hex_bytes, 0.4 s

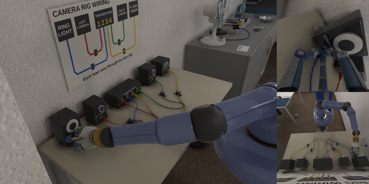R -284 637 650, -66 53 53, 34 -42 84, 5, tips 0 -12 144, 4 2 140, -13 8 145. Base. Camera 1456, -2 54 84, 100 5 0

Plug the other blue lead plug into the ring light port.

800800800800800800FFF8008387DE7C27DD7D783F7D87CB800800800
